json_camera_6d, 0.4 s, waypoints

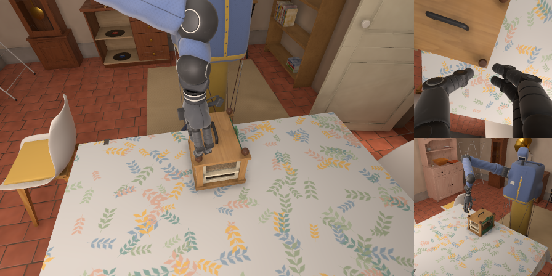R -32 17 690, 0 68 73, 40 67 -62, 37, tips 0 -31 176, 15 29 178, -15 29 178. Base. Camera 785, 0 -68 -73
{"arm": {"position": [-0.032, 0.017, 0.690], "rotation": [0.917, -0.290, 0.274, 0.399, 0.673, -0.623], "gripper": 0.037, "thumb": [0.000, -0.031, 0.176], "index": [0.015, 0.029, 0.178], "middle": [-0.015, 0.029, 0.178]}, "base": [0.000, 0.000, 0.000]}

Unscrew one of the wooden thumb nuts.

{"arm": {"position": [-0.032, 0.046, 0.724], "rotation": [0.917, -0.291, 0.274, 0.399, 0.671, -0.624], "gripper": 0.038, "thumb": [0.000, -0.031, 0.176], "index": [0.015, 0.029, 0.178], "middle": [-0.015, 0.029, 0.178]}, "base": [0.000, 0.000, 0.000]}
